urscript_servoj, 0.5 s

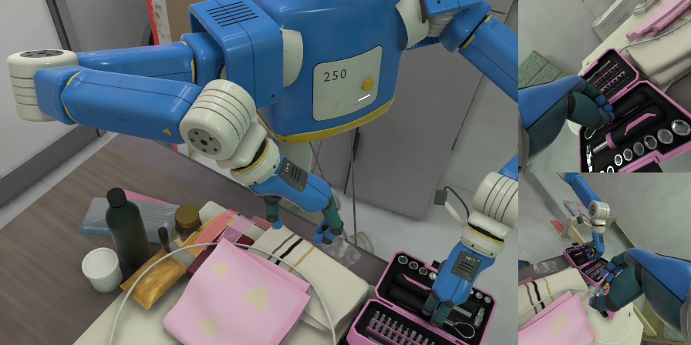R joints 4 102 19 124 120 -65 -12, 420 -275 248, 0 -1 -100, 64 77 0, 47, tips 15 16 124, 22 78 125, 4 78 125. L joints 62 36 -59 101 63 -57 18, 544 -68 41, -1 -9 -100, -55 83 -7, 1, tips 16 -40 123, 21 -55 125, 4 -57 125. Torso joints 495. Base. Camera 772 -506 837, -60 28 -75, 43 90 0
servoj([0.0727, 1.7808, 0.3298, 2.1557, 2.0952, -1.1421, -0.2121]) # right
rq_move(130) # right
set_thumb([0.015, 0.016, 0.124]) # right
set_index([0.022, 0.078, 0.125]) # right
set_middle([0.004, 0.078, 0.125]) # right
servoj([1.0801, 0.6355, -1.0348, 1.7709, 1.0947, -0.9944, 0.3202]) # left
rq_move(251) # left
set_thumb([0.016, -0.040, 0.123]) # left
set_index([0.021, -0.055, 0.125]) # left
set_middle([0.004, -0.057, 0.125]) # left
set_torso([0.495])
set_base([0.000, 0.000, 0.0000])

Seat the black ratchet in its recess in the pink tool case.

servoj([0.0738, 1.7841, 0.3251, 2.1540, 2.0975, -1.1387, -0.2150]) # right
servoj([1.0915, 0.6227, -1.0486, 1.7477, 1.0927, -1.0064, 0.3020]) # left
rq_move(255) # left
set_thumb([0.015, -0.043, 0.123]) # left
set_index([0.021, -0.053, 0.124]) # left
set_middle([0.004, -0.055, 0.125]) # left
set_base([0.000, 0.000, -0.0001])
